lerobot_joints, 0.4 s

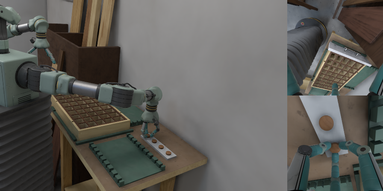R joints 83 78 -96 78 -116 91 47, 418 -603 21, 0 -1 -100, -26 96 0, 22, tips 0 -19 146, 16 9 146, -17 10 147. L joints 102 43 -75 108 -127 139 43, 445 209 265, 0 0 -100, 89 45 0, 142, tips 0 109 127, 95 -55 129, -95 -55 129. Torso joints 382. Base. Camera -691 -1046 715, 85 38 -37, 44 -89 11
{"right_j1.pos": 82.6, "right_j2.pos": 78.1, "right_j3.pos": -96.1, "right_j4.pos": 77.6, "right_j5.pos": -116.1, "right_j6.pos": 91.2, "right_j7.pos": 47.1, "right_grip.pos": 16, "right_thumb_x.pos": 0.0, "right_thumb_y.pos": -19.3, "right_thumb_z.pos": 146.3, "right_index_x.pos": 16.2, "right_index_y.pos": 9.0, "right_index_z.pos": 145.9, "right_middle_x.pos": -16.5, "right_middle_y.pos": 10.0, "right_middle_z.pos": 146.8, "left_j1.pos": 101.8, "left_j2.pos": 43.0, "left_j3.pos": -75.2, "left_j4.pos": 108.3, "left_j5.pos": -126.9, "left_j6.pos": 138.6, "left_j7.pos": 42.7, "left_grip.pos": 100, "left_thumb_x.pos": 0.0, "left_thumb_y.pos": 109.2, "left_thumb_z.pos": 127.0, "left_index_x.pos": 94.9, "left_index_y.pos": -54.9, "left_index_z.pos": 129.0, "left_middle_x.pos": -94.9, "left_middle_y.pos": -54.8, "left_middle_z.pos": 129.0, "t1.pos": 382.0, "forward.pos": 0.0, "left.pos": 0.0, "turn_left.pos": 0.0}

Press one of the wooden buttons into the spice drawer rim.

{"right_j1.pos": 83.4, "right_j2.pos": 78.2, "right_j3.pos": -95.9, "right_j4.pos": 77.7, "right_j5.pos": -116.6, "right_j6.pos": 92.4, "right_j7.pos": 46.5, "right_grip.pos": 5, "right_thumb_x.pos": 0.0, "right_thumb_y.pos": -6.9, "right_thumb_z.pos": 140.6, "right_index_x.pos": 2.1, "right_index_y.pos": 1.6, "right_index_z.pos": 138.1, "right_middle_x.pos": 0.0, "right_middle_y.pos": -0.3, "right_middle_z.pos": 137.5, "left_j1.pos": 101.8, "left_j2.pos": 43.1, "left_j3.pos": -75.2, "left_j4.pos": 108.4, "left_j5.pos": -126.9, "left_j6.pos": 138.6, "left_j7.pos": 42.8, "left_grip.pos": 100, "left_thumb_x.pos": 0.0, "left_thumb_y.pos": 109.3, "left_thumb_z.pos": 126.9, "left_index_x.pos": 95.7, "left_index_y.pos": -55.5, "left_index_z.pos": 128.0, "left_middle_x.pos": -95.7, "left_middle_y.pos": -55.4, "left_middle_z.pos": 128.0, "t1.pos": 382.0, "forward.pos": 0.0, "left.pos": 0.1, "turn_left.pos": 0.0}
